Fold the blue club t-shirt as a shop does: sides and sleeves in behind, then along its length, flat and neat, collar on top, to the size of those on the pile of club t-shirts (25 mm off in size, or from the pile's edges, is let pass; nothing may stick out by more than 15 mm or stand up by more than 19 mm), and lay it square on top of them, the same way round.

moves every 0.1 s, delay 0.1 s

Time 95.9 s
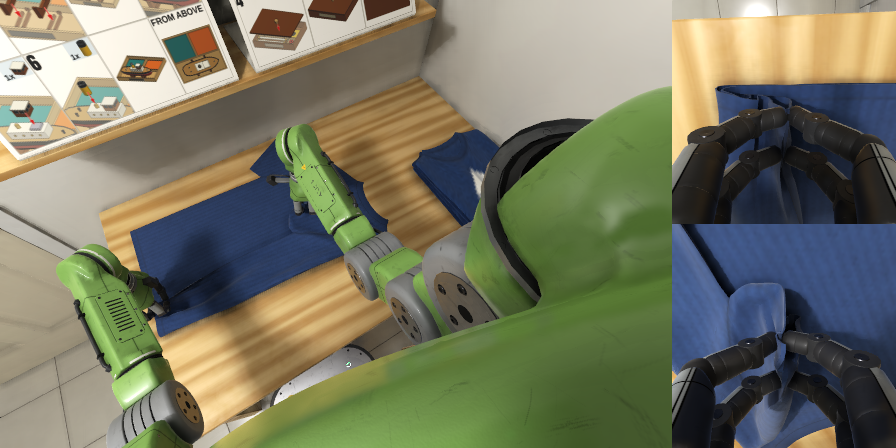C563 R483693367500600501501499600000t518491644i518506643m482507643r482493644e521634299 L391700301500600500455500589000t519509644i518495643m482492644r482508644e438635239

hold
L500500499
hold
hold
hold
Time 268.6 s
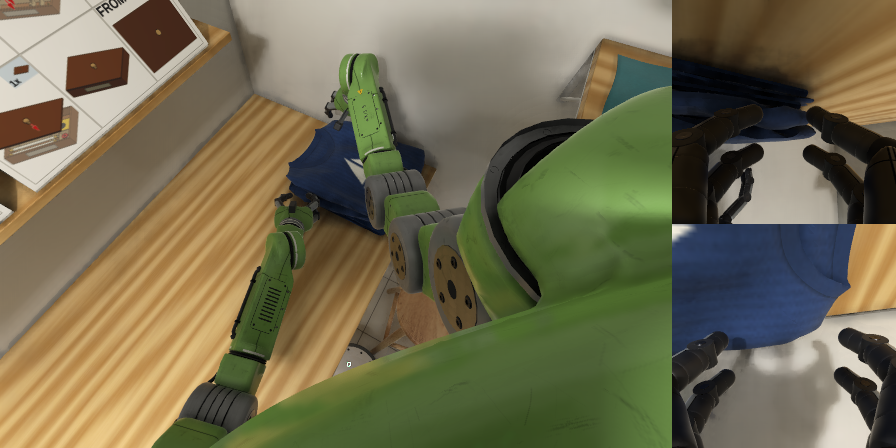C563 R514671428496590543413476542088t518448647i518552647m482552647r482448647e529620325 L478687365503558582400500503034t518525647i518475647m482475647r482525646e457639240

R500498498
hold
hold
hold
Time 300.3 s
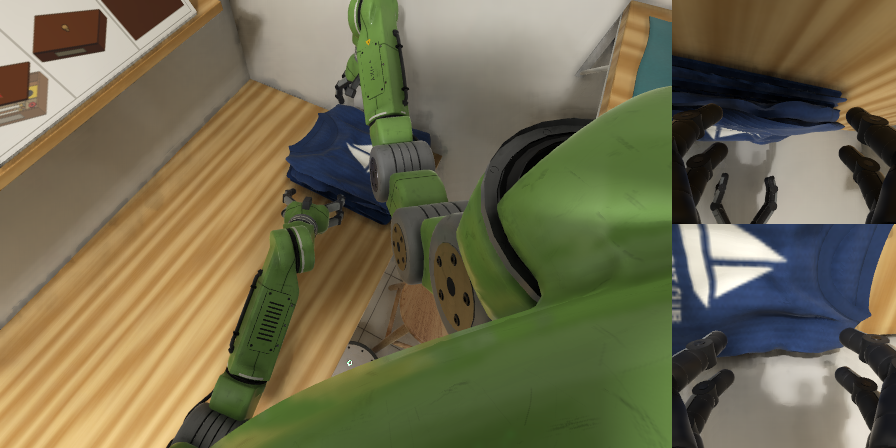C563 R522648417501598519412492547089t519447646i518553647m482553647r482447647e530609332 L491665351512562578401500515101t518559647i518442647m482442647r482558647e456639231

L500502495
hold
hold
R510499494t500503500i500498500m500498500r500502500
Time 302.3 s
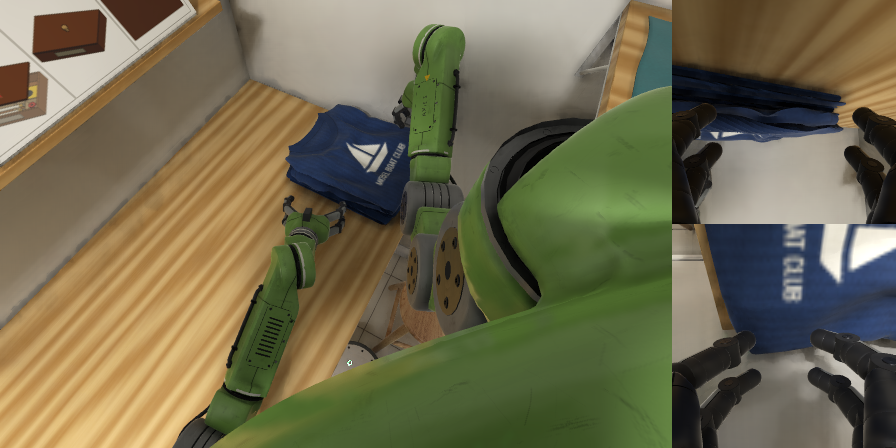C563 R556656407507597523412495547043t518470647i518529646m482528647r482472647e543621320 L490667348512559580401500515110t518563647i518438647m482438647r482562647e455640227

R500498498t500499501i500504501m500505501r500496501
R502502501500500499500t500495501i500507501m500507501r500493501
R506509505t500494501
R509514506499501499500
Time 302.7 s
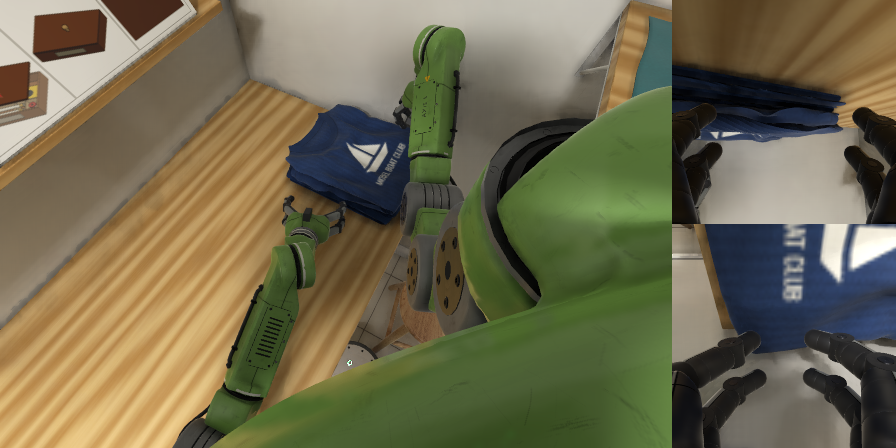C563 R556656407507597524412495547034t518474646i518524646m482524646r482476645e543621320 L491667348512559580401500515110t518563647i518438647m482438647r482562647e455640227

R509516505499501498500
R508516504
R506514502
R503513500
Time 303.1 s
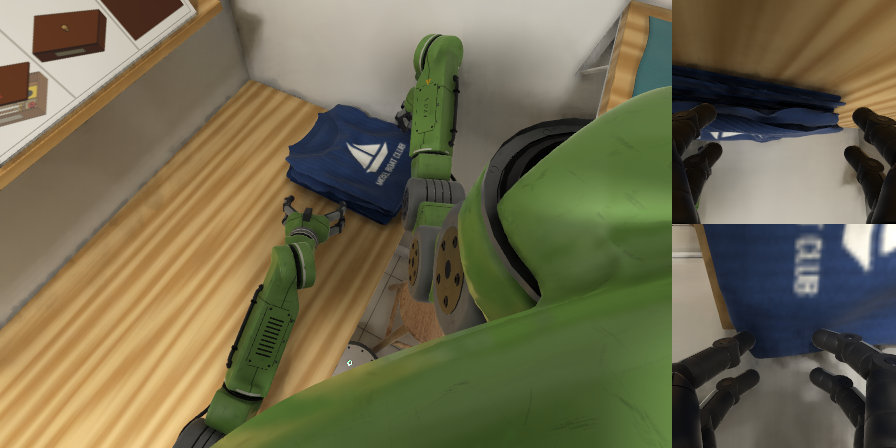C563 R560663410510597522412498548045t518470647i518530646m482530646r482470646e544621321 L491667348512559580401500515110t518563647i518438647m482438647r482562647e455640227

R501511499
R500509499
R500508499500500499500
R499507499
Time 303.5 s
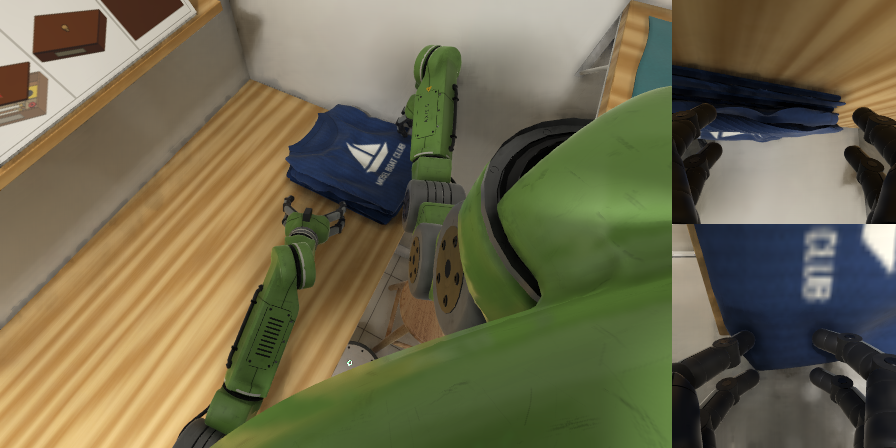C563 R561669410510597522412498548045t518470647i518531646m482530646r482470646e545622321 L491667348512559580401500515110t518563647i518438647m482438647r482562647e455640227

R499504499
R500502498
hold
R500500498i500500501
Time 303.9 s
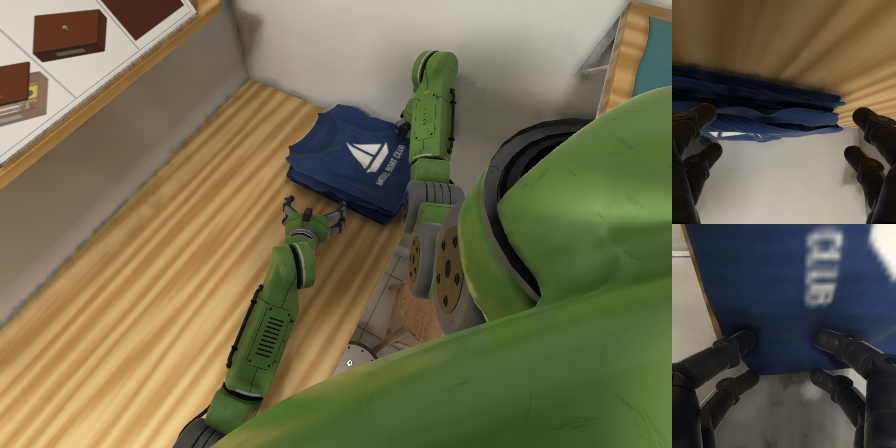C563 R561671410510597522412499547045t518470646i518531646m482530646r482470646e545622321 L491667348512559580401500515110t518563647i518438647m482438647r482562647e455640227

R499500497
R498500496i500499501
R498500496
R498500496
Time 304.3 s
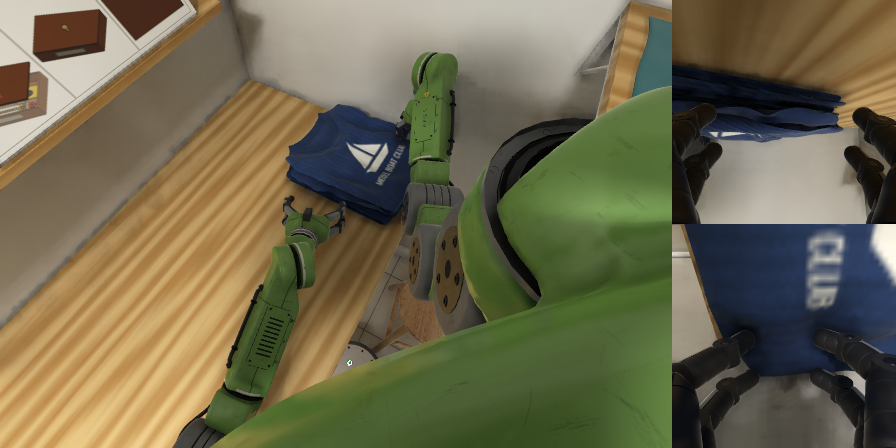C563 R561672410510597522412499548045t518470647i518531647m482530646r482470646e544623320 L491667348512559580401500515110t518563647i518438647m482438647r482562647e455640227

R498499495
R498499495
R498499495
R498499496i500500499
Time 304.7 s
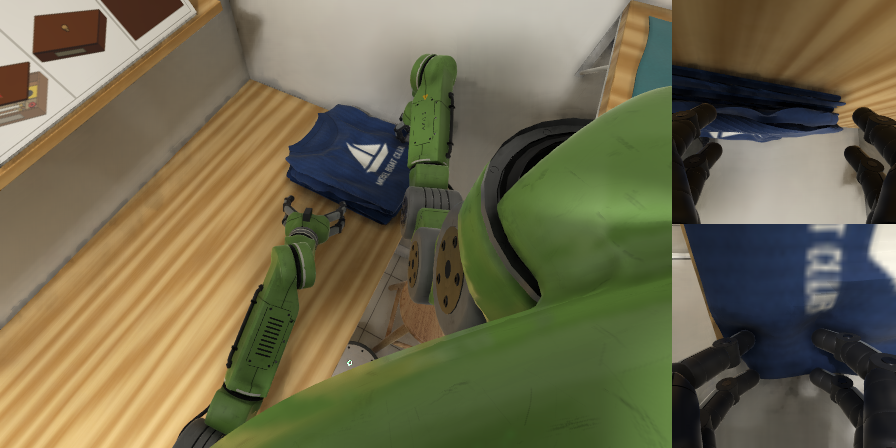C563 R560672408510597522412499548044t518470647i518530647m482530646r482470646e544624319 L491667348512559580401500515110t518563647i518438647m482438647r482562647e455640227

hold
hold
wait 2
R499500496
R498501495
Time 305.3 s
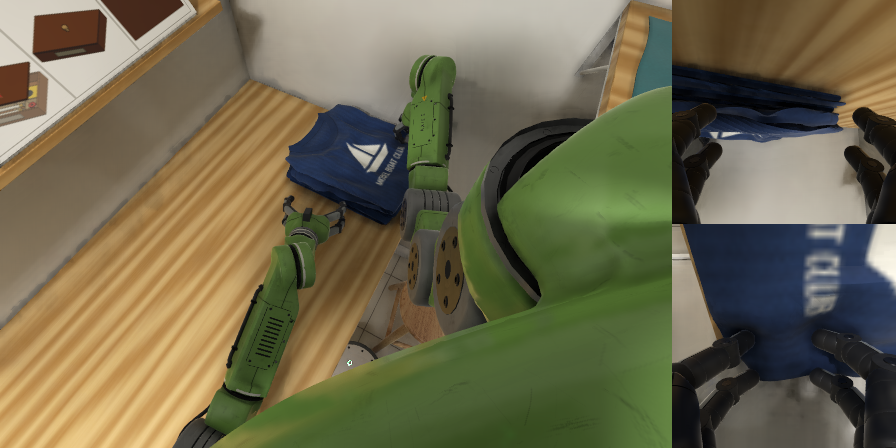C563 R560672408510597522412499548044t518470647i518530646m482530646r482470646e544624318 L491667348512559580401500515110t518563647i518438647m482438647r482562647e455640227

R498501495i500501500
R498501496
R498501496i500501501
R498500496
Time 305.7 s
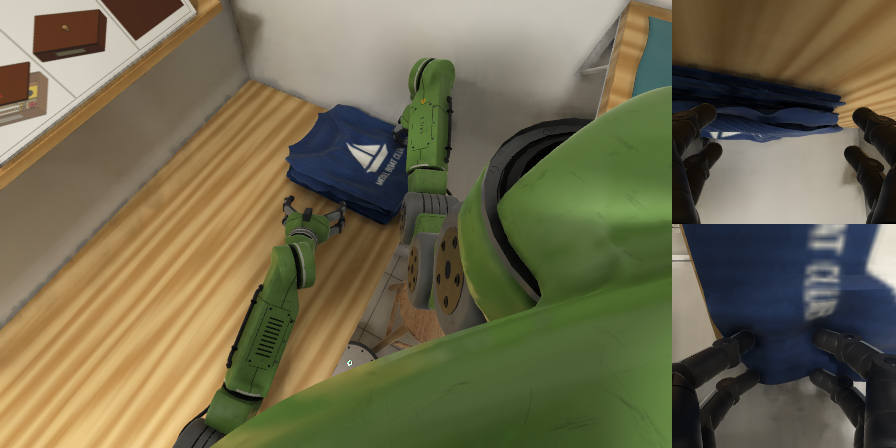C563 R559673406510597522412499548044t518470647i518530646m482530646r482470646e543625317 L491667348512559580401500515110t518563647i518438647m482438647r482562647e455640227

R498500496
hold
R499497498
R499494499
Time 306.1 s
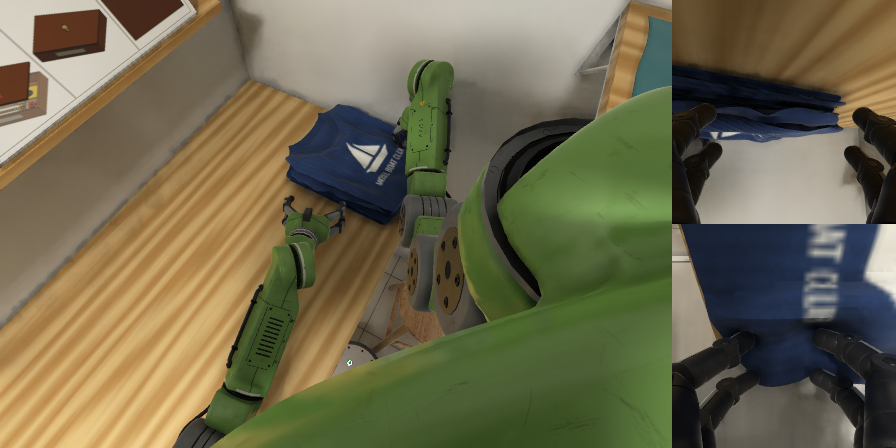C563 R559673405510597522412499548045t518470647i518531647m482530646r482470646e543626316 L491667348512559580401500515110t518563647i518438647m482438647r482562647e455640227

R499491499
R499487499
R499485499
R499484499
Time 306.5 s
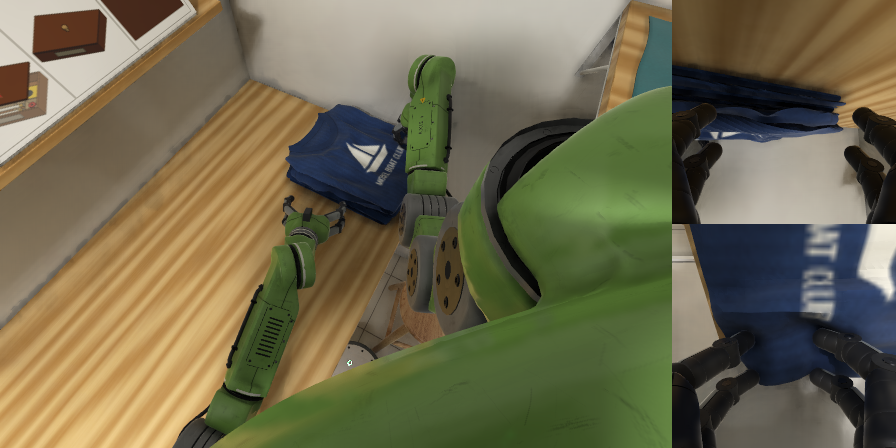C563 R558669405510597522412499548045t518470647i518531647m482530646r482470646e543625316 L491667348512559580401500515110t518563647i518438647m482438647r482562647e455640227

R497484500
R494486500499500501500
R490486501
R486486501499500501500
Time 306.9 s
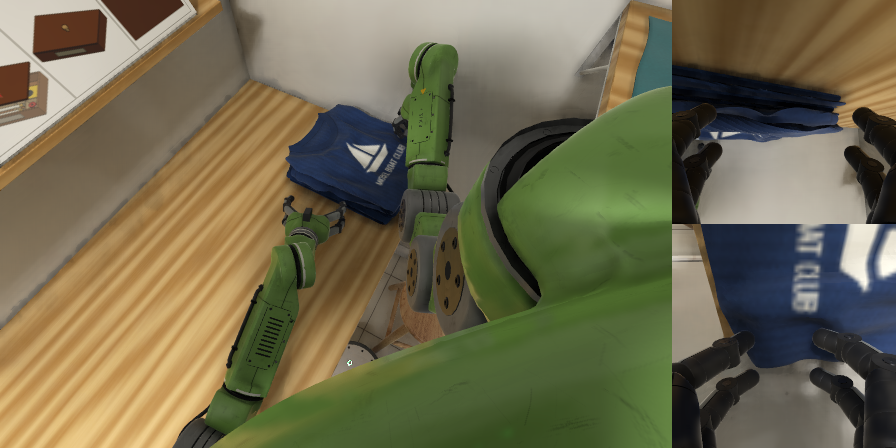C563 R557663405510597522412498547045t518470647i518531647m482530646r482470646e543623318 L491667348512559580401500515110t518563647i518438647m482438647r482562647e455640227

R483485501498500500500
R482485501498500500500
R488491500
hold
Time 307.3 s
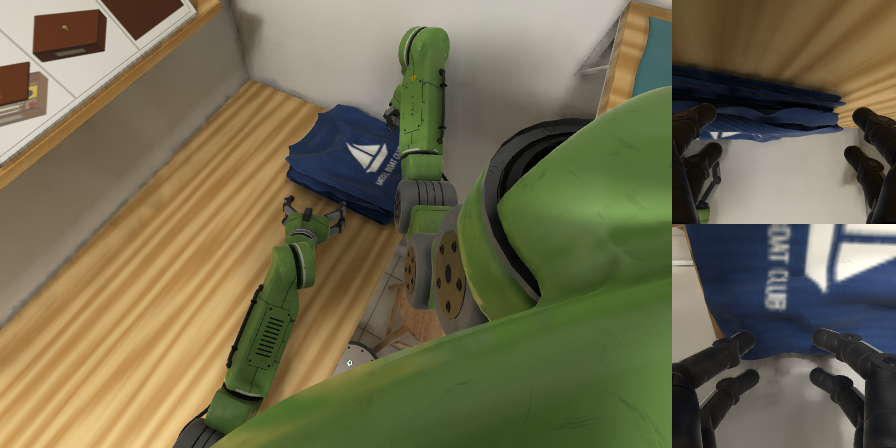C563 R550657406509598519412499548045t518470647i518531647m482530646r482470646e540620321 L491667348512559580401500515110t518563647i518438647m482438647r482562647e455640227

R500498498
hold
R498499499 L500500500t500496500i500503500m500501500r500498500
R487499501499500501500 L497500503498501501500t500494500i500505500m500503500r500496500
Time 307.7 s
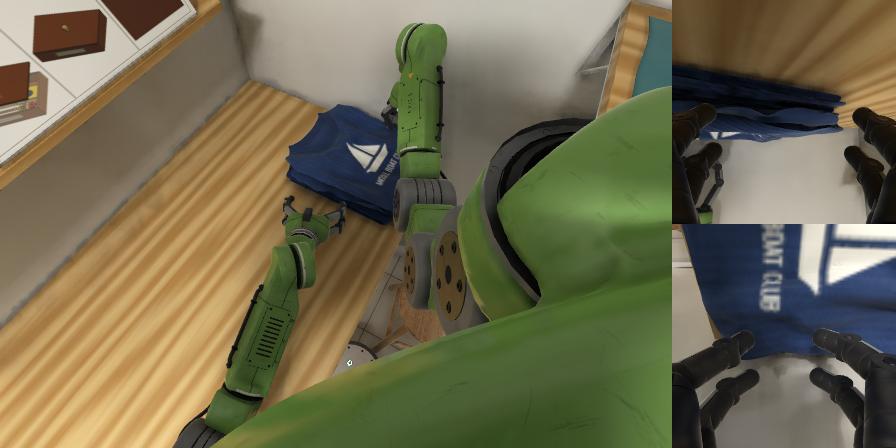C563 R550657406509598519412499548045t518470647i518531647m482530646r482470646e540620321 L491667348512559580401500515110t518563647i518438647m482438647r482562647e455640227

R475500503498500502500 L494499506495503502500t500492500i500507500m500506500r500494500
R471501503498500502500 L493499508494504503500t500491500m500510500r500490500
R472502503498500502500 L494500508494503503500t500492500i500507500m500510500r500494500
R476502503498500502500 L495501507494503503500t500494500i500511500m500510500r500491500
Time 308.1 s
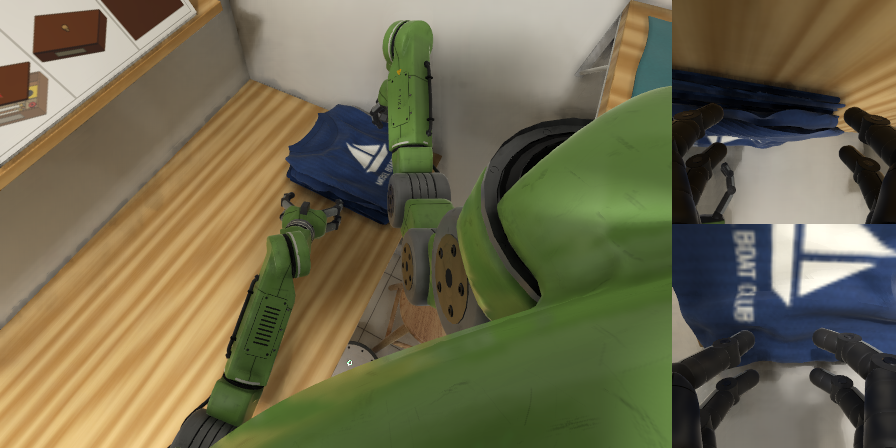C563 R541657408507598517412498548045t518470647i518531647m482530646r482470646e537618324 L489667351513564576402498518095t518554647i518444647m482444647r482556647e456639231

R479501502498500502500 L495500507495504503500t500495500i500512500m500510500r500489500
R482502501498500502500 L495500507495504504500t500495500i500512500m500511500r500489500
R485502501 L495501506494504504500t500494500i500506500m500511500r500489500
R489503500498500502500 L495503506493504503500t500494500i500505500m500504500r500495500
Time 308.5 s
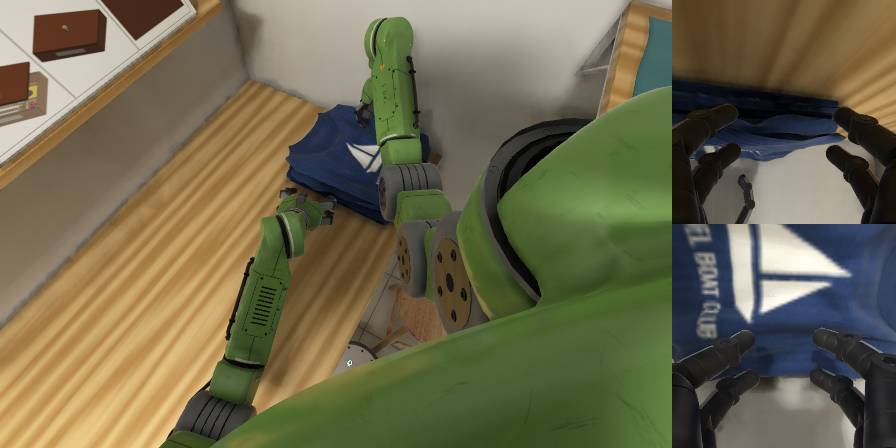C563 R531659410504599513412497548045t518470647i518531647m482530646r482470646e534616326 L487668355513571570403494524074t518547647i518456647m482456647r482544647e457638238

R492503499 L495504506494504503500t500493500i500507500m500505500r500494500
R496504499499499501500 L495507506494504504500t500492500i500505500m500505500r500495500
R498505498499499501500 L495510506494505504500t500488500i500507500m500508500r500493500
R499505498 L494510506494505504500t500489500
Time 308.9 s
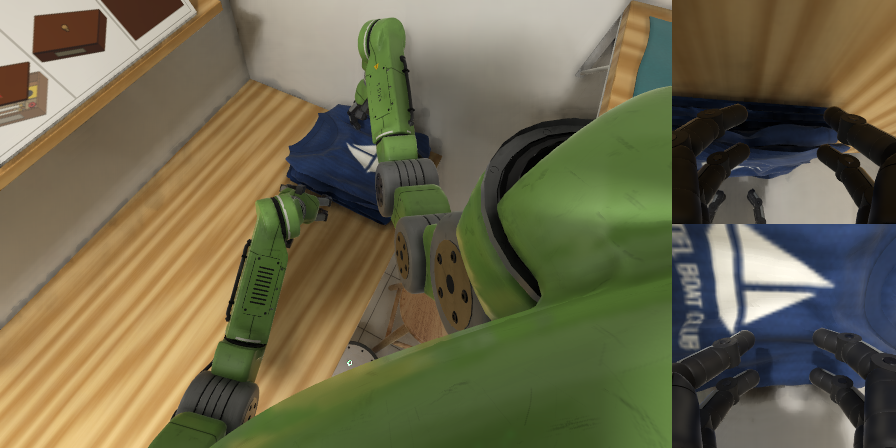C563 R528661410502599511412497547045t518470647i518531647m482530646r482470646e533615328 L485671357513578562405492531059t518538647i518463647m482463647r482537647e458636244

R499506498 L495511505493504504500t500494500i500507500m500507500r500493500
R499506498500500500500 L496512505493504503500t500494500i500510500m500506500
R499507498499500500500 L497511505494505503500t500494500i500507500m500508500r500492500
R499507498 L498509504494505504500t500494500i500506500
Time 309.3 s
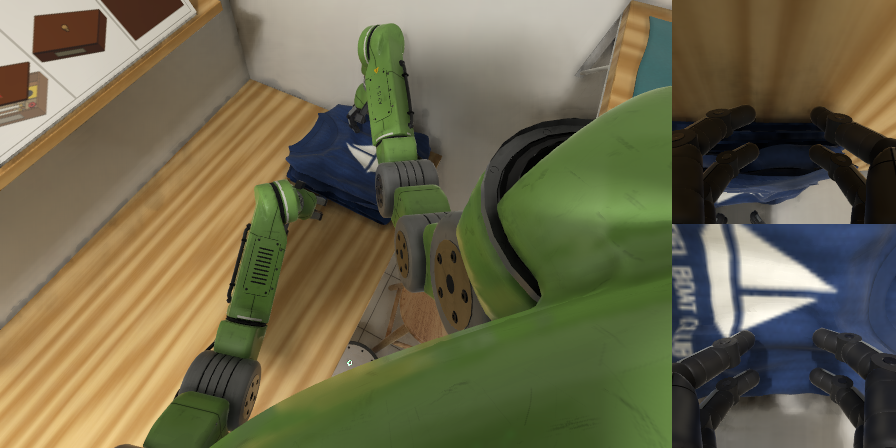C563 R527664410502599510412497547045t518470647i518531647m482530646r482470646e533616327 L483677360513584553408490538041t518527647i518471647m482471647r482529647e459633252

R499507499 L499507504494504504500i500504500m500505500r500494500
R500508499 L500504504495503502500t500496499i500505499m500505499r500495499
R500508498 L500502504497501500500t500499500i500502500m500502500r500498500
R500508498 L501501504r500499500
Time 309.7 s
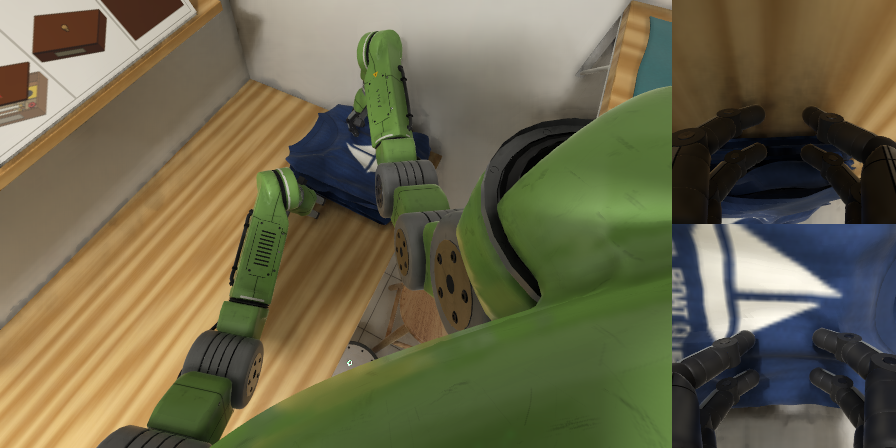C563 R527668410502600509412497547045t518470647i518531647m482530646r482470646e533616327 L483680362512589544411489545028t518521647i518478646m482478647r482522647e460630259

R500509498 L501501503499500500500t500501500m500499500
R500509498 L502500502t500501500
R500509498 L502500501
R500505499 L501499501
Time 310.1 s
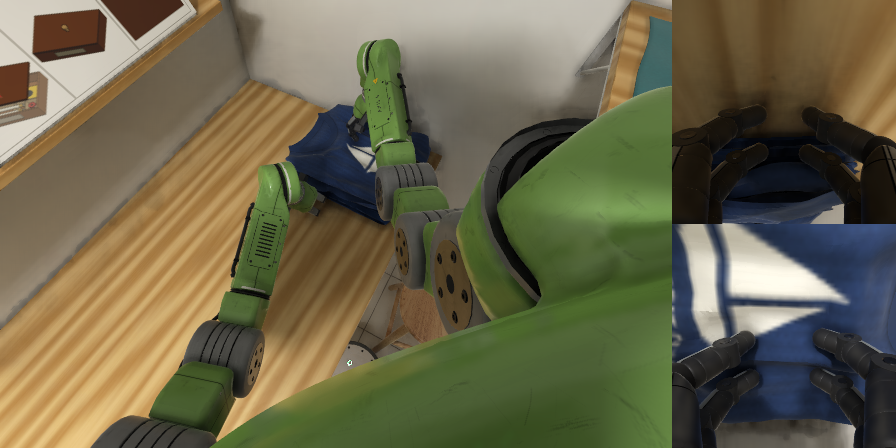C563 R527672409502600509412497547045t518470647i518531647m482530646r482470646e533617327 L483681364512590543411490545027t518521647i518478647m482479647r482522647e461628261

Ri500499499
hold
hold
Rr500499500 L502499502
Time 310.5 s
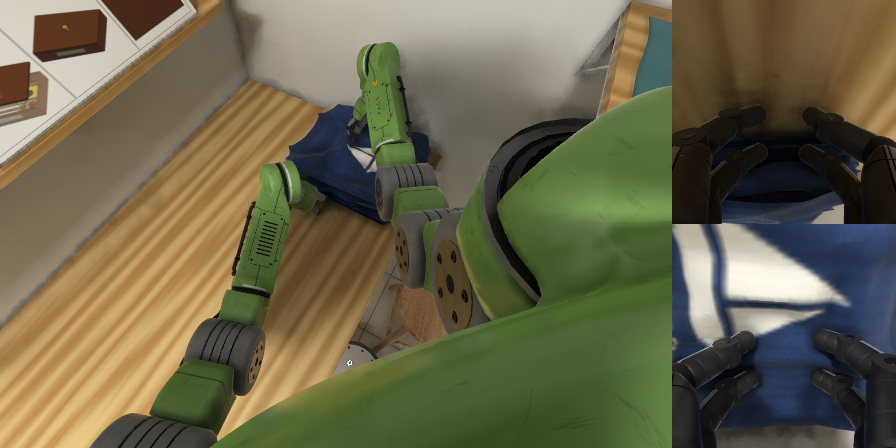C563 R527673410502600509412497547045t518470646i518530646m482530646r482470646e533618327 L484681365512590543411490545027t518521647i518478647m482478647r482522647e461628262

L503498505
Rr500499500 L503497505
Ri500500501r500499501 L503497505
L503497504
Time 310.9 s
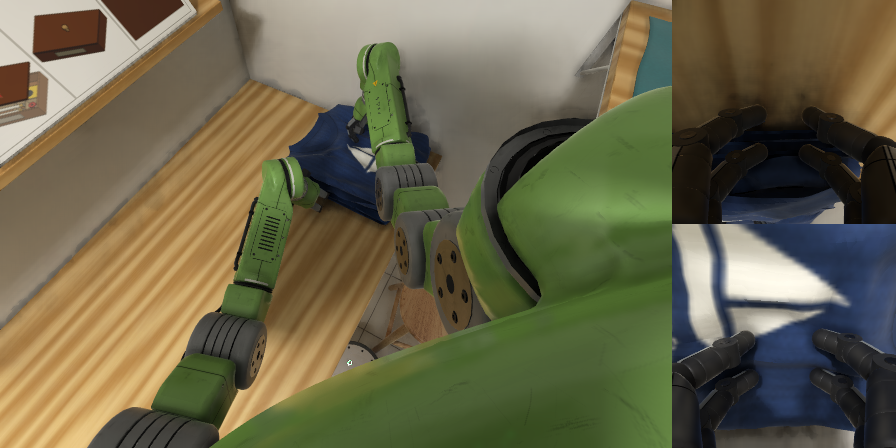C563 R527673410502600509412497547045t518470646i518530646m482530646r482470646e533618327 L485681367512590543411490545027t518521647i518478647m482478647r482522647e461627264

L502496503
L501495503
L502495503
L502497503
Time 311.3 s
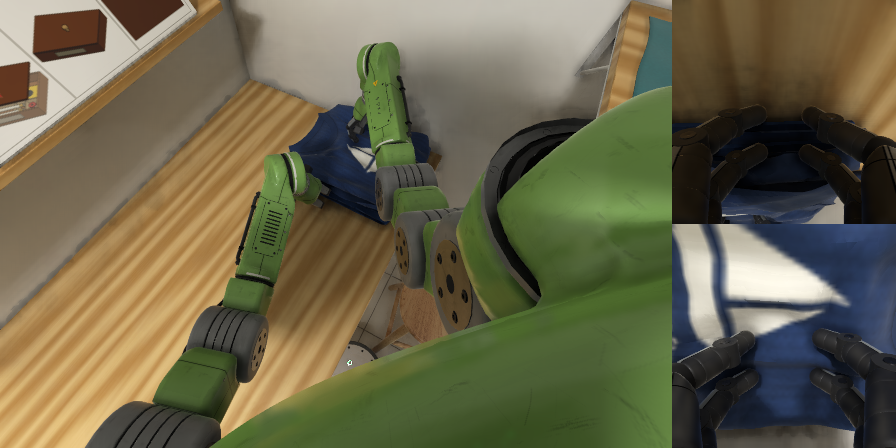C563 R527673410502600509412497547045t518470646i518531647m482530646r482469647e533618327 L486679369512590543411490545027t518521647i518478647m482478647r482522647e462626266

L501497502
L501497502
L501497502
Rt500499501 L502498502
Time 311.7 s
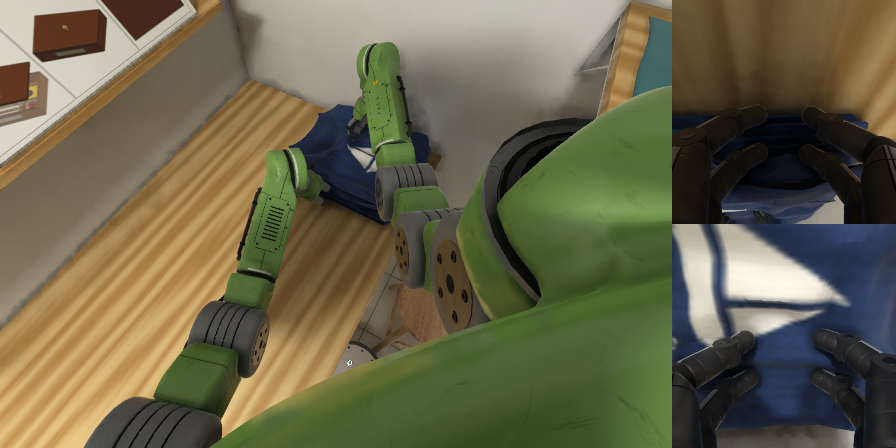C563 R527673410502600509412497547045t518470646i518531647m482530646r482469647e533618327 L487678371512590543411490545027t518521647i518478647m482478647r482521647e463624268

hold
L501499500
L500499500
Rt500499500
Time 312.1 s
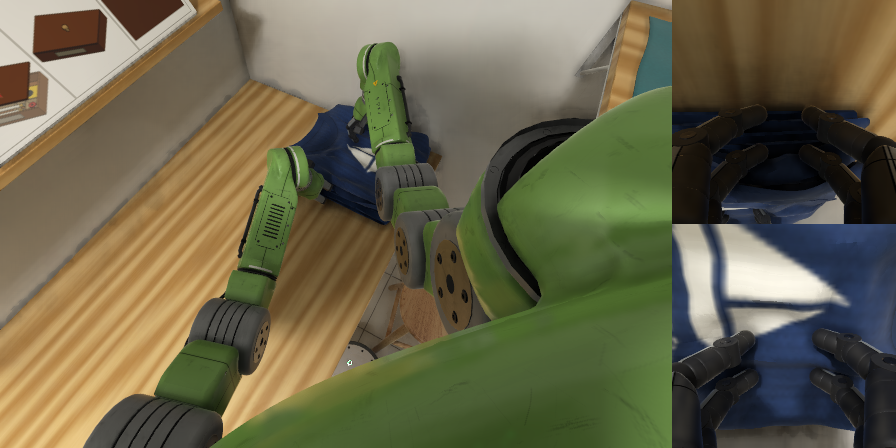C563 R527673410502600509412497547045t518469647i518531647m482530646r482469647e533618327 L487678371512590543411490545027t518521647i518478647m482479647r482521647e463624269

hold
Rr500500499
hold
Rt500499499i500500499
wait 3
Ri500499500m500499500 Lm500499500
Rt500504500i500494500m500494499r500506500
Rt500507499i500489498m500488498r500511498
Rt500507499i500489498r500511498
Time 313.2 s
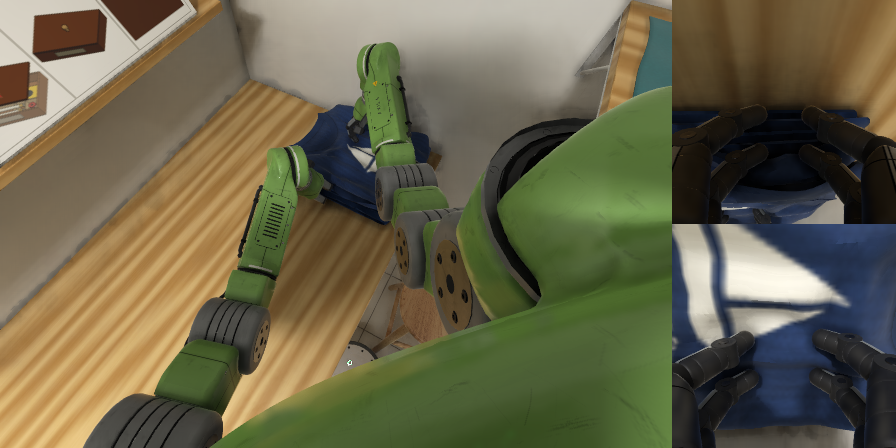C563 R527673410502600509412497547045t518469646i518530646m482529646r482470646e533618327 L487678371512590543411490545027t518521647i518478647m482479647r482521647e463624269

Rt500506499m500492499
Rt500504500i500495500r500504500
Ri500498501m500499501r500501501
hold
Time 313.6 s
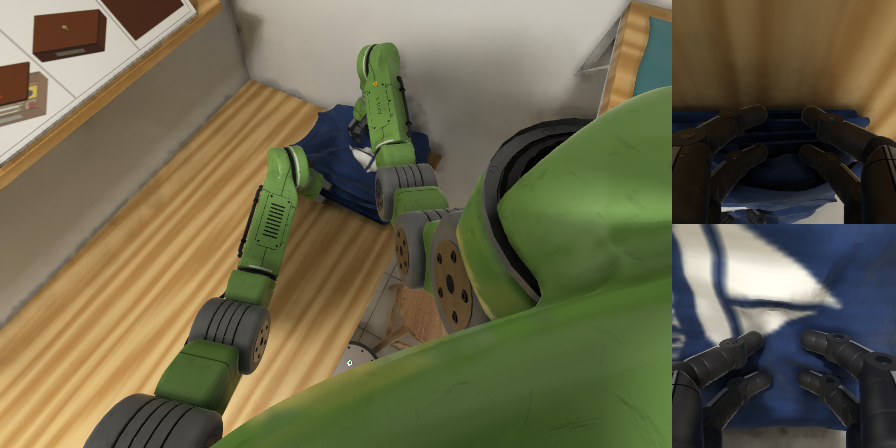C563 R527674410502600509412497547028t518476645i518521644m482518645r482480644e533618327 L487678371512590543411490545027t518521647i518478647m482479646r482521647e463624269

Ri500500501m500501501r500499501
hold
Rm500501500
Rt500501501i500500501r500499501
Rt500500501m500502501r500498501
Ri500501500
Rt500501500i500500499m500501501
Ri500500501
Ri500500501
hold
hold
hold
hold
Lm500500501
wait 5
Lm500499500
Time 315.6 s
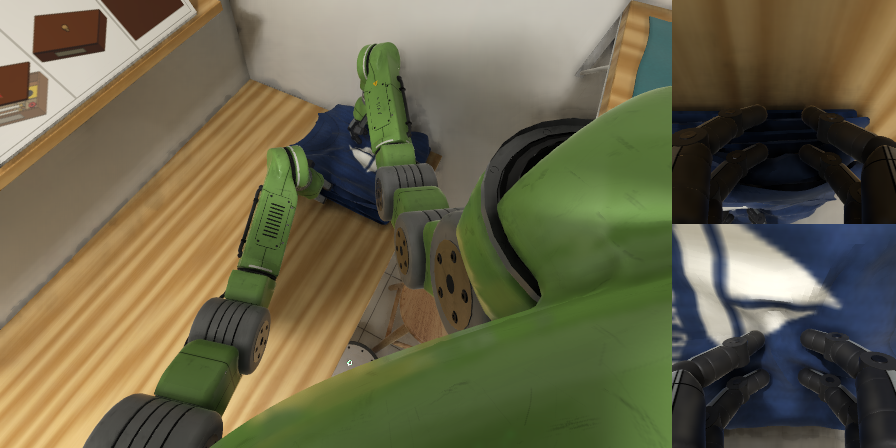C563 R527673410502600509412497547027t518478646i518521646m482520646r482479646e533618327 L487678372512590543411490545027t518521647i518478647m482479647r482521647e463624269

hold
Lm500499499
L499500498
L497500494
L494500490
L494500489
L494500489m500501501
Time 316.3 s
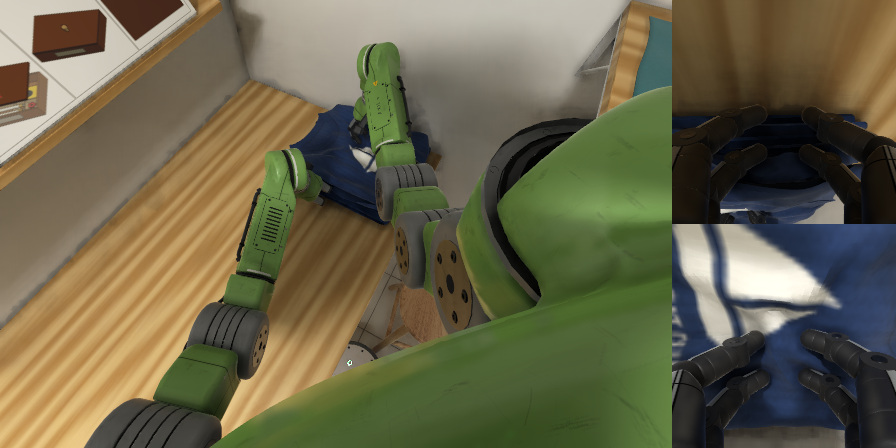C563 R527673410502600509412497547027t518477646i518521646m482520646r482479646e533618327 L486678370512590543411490545027t518521647i518478647m482478646r482521647e462625267

R500497499t500498500i500503500m500504500r500497500 L495500489
R500492499m500505500r500496500 L496499489501499499500t500504500i500496500m500497500r500504500
R500487498t500492500i500510500m500511500r500490500 L497496489504497498500t500505500i500495500m500495500r500505500
R499482498t500497500i500504500m500505500r500496500 L499494488507495497500t500503500i500497500m500497500r500503500
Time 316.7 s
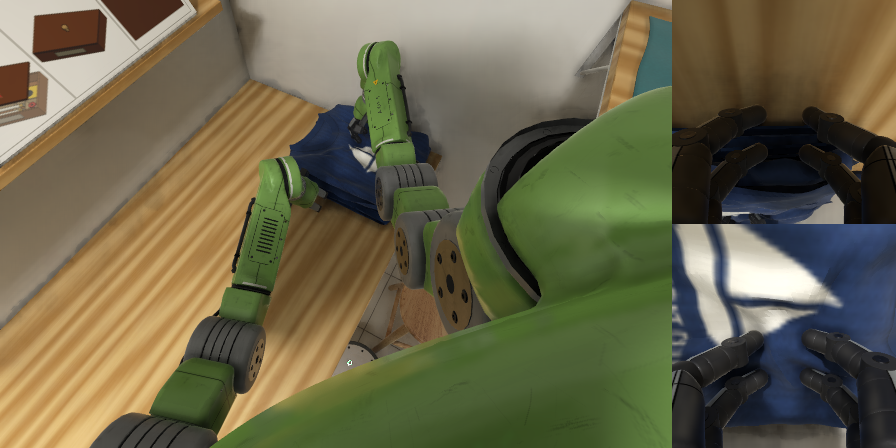C563 R527672410502600509412497547030t518476646i518523646m482522646r482477646e533617327 L484678365512589543411490545029t518522647i518478647m482478647r482522647e461628262

R499480497t500494500i500507500m500507500r500493500 L501490488508494496500t500506500i500494500m500493500r500507500
R500480497t500497500i500503500m500503500r500497500 L502487488509494495500t500503500i500497500m500497500r500503500
R502482496t500492500i500508500m500508500r500492500 L503487488509494495500t500508500i500492500m500492500r500508500
R504481495t500497500i500503500m500503500r500497500 L504488487508494496500t500502500i500497500m500497500r500503500
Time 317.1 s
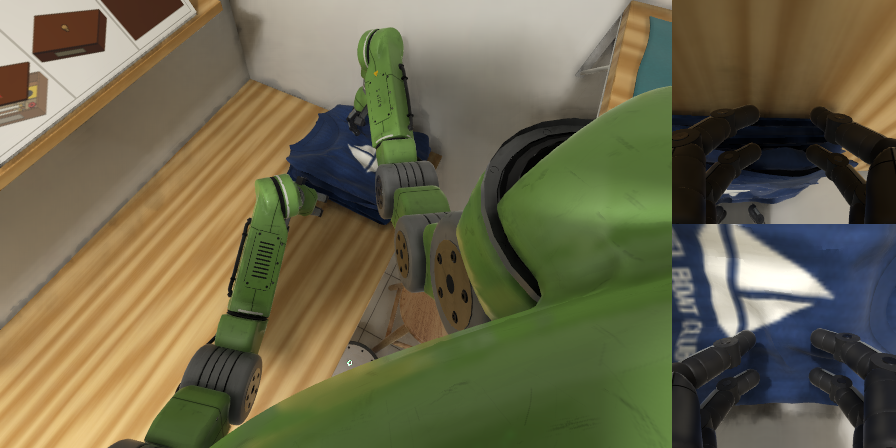C563 R527664409502600510412497547044t518469647i518530647m482530647r482470646e533616327 L484674361513583554407491536041t518529647i518472647m482472647r482529647e459633252

R506481493499500499500t500493500i500508500m500508500r500493500 L505489487508494496500t500507500i500493500m500493500r500507500
R509481491t500497500i500504500m500504500r500497500 L505491487508494496500t500502500i500497500m500497500r500503500
R511480488t500492500i500508500m500508500r500492500 L505493487509495496500t500507500i500492500m500492500r500508500
R513478486498500499500t500497500i500503500m500503500r500497500 L505495486509495495500t500502500i500497500m500497500r500503500
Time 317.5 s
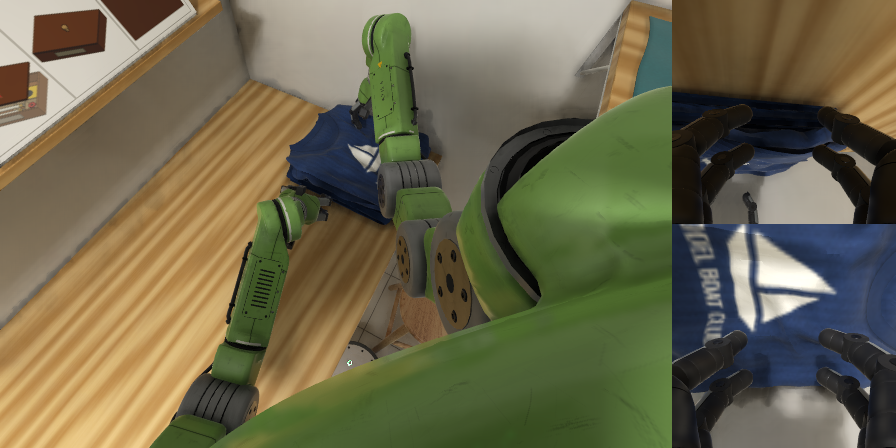C563 R530657407502600509412498547058t518463647i518537647m482537647r482464646e534615327 L486669356513575565404494526053t518535647i518466647m482466647r482534647e458636241

R516478484t500493500i500507500m500507500r500492500 L505497485509495495500t500507500i500493500m500493500r500507500
R517478484t500497500i500503500m500503500r500496500 L506498485509495496500t500503500i500497500m500497500r500503500
R518477482t500493500i500508500m500508500r500492500 L507499485509495496500t500508500i500492500m500492500r500508500
R517479483498501499500t500491500i500510500m500510500r500490500e507483491 L507499487508496496500t500511500i500489500m500489500r500511500e497504488
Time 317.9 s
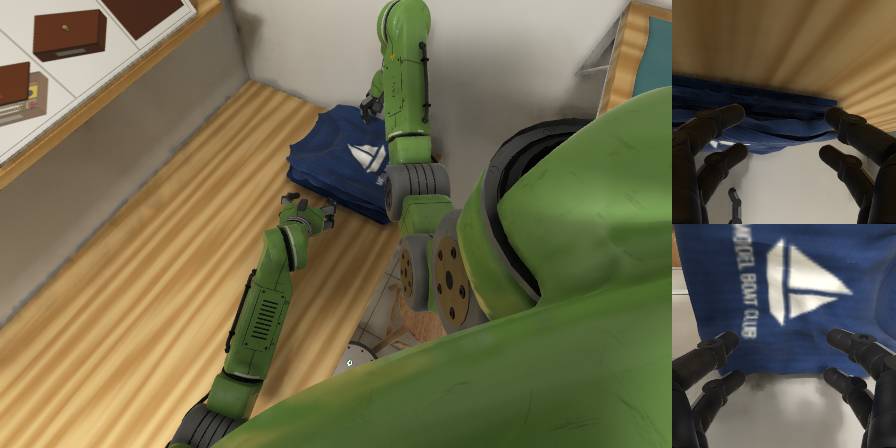C563 R537647401503600508412499547070t518456647i518543647m482543647r482457647e536613324 L488668350512565575402497518065t518541647i518460647m482460647r482540647e456639231

R510488490e503485495 L504499492t500515500i500484500m500484500r500516500e497503490
Lt500517500i500483500m500482500r500517500e499501497
hold
Li500493499r500507499
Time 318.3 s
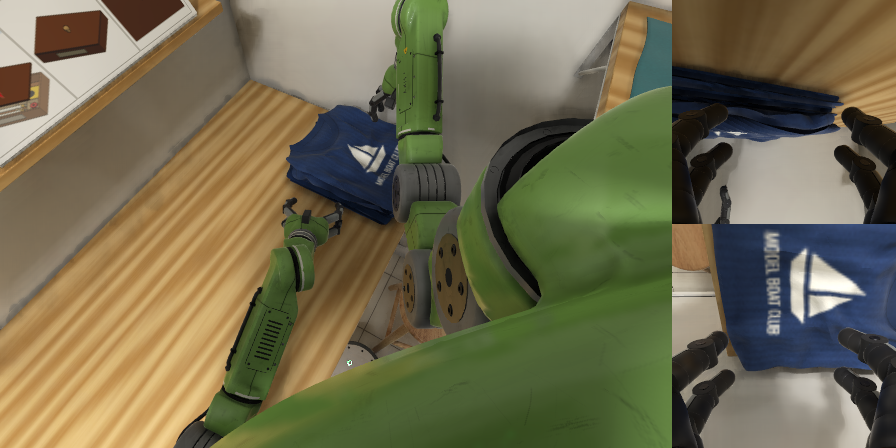C562 R541642397504600506412500548088t518448647i518552647m482552647r482448647e538609321 L490667348512559580401500515097t518557647i518444647m482444647r482556647e454641226

hold
hold
L500499497
hold
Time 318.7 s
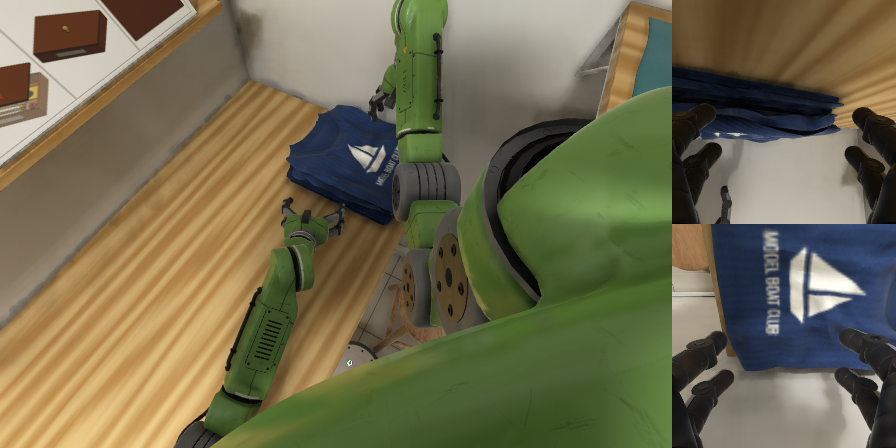C563 R541642396504600506412500548089t518447647i518552647m482552647r482447647e538609321 L490668347512559580401500515110t518563647i518437646m482437647r482563647e455641226

hold
R492504511502500500500t500505500i500499500m500499500r500501500e497500507 L500492504498501501500t500497499i500502500r500498500
R484508522504500500500t500508500i500493500m500494500r500507500e493499514 L499486509496503502500t500492499i500508500m500505499r500493500
R481510527504500500500i500489500m500489500r500511500 L498485511494504503500t500488500i500512500m500511499r500488500
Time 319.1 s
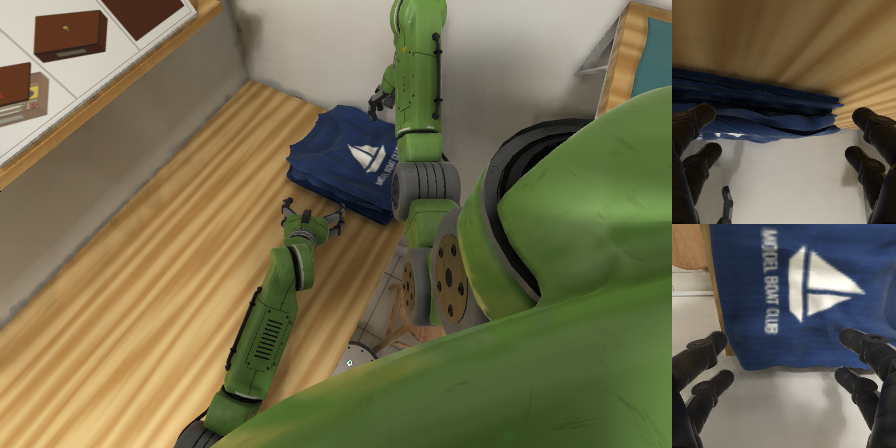C562 R540643399504600507412500548088t518448647i518552647m482552647r482447647e538609323 L490666348512560579401499515109t518562647i518437646m482437647r482563646e455641227

R481511526504500500500t500505500i500488500m500488500r500512500 L498487512494504504500t500490500i500513500m500511499r500488500
R482511524505500500500t500507500i500489500m500489500r500511500 L499488513494503503500i500512500m500512500r500488500
R482511522506499500500i500494500m500494500r500506500 L499491512494503503500t500497500i500507500m500512500r500494500
R483511521506500500500t500506500i500495500m500495500r500505500 L499493512494504503500t500496500i500506500m500513500r500491500
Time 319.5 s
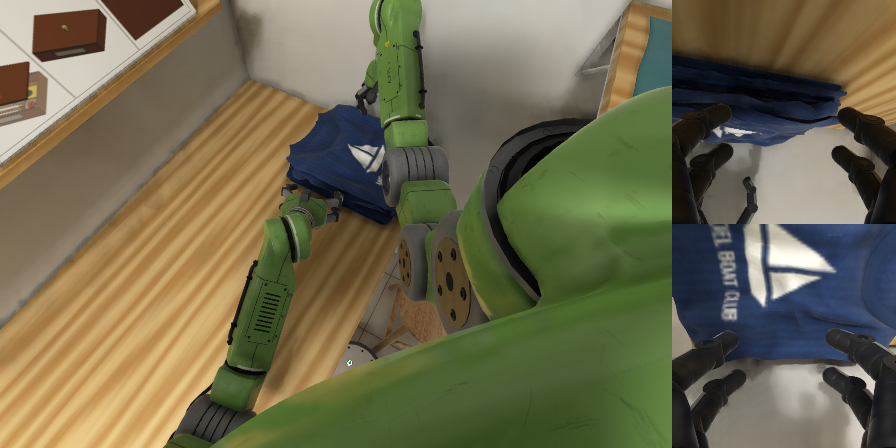C563 R533647409504599511412498548069t518456647i518541647m482542647r482458647e534608329 L490661352513566574402496521085t518550646i518450646m482448646r482551646e458638236

R484512520505500500500t500508500i500493500m500493500r500507500 L499496514494504503500t500494500i500508500m500512500r500493500
R483513520505500500500t500512500i500490500m500489500r500511500 L498498516494505504500t500492500i500512500m500505500r500489500
R483514520505500500500t500503499i500495499m500495499r500505499 L498500518494507505500t500491500i500512500m500506500r500488500
R483515520505500501500t500509498i500486497m500486497r500514497 L498502519494508506500t500490500i500511500m500505500r500489500
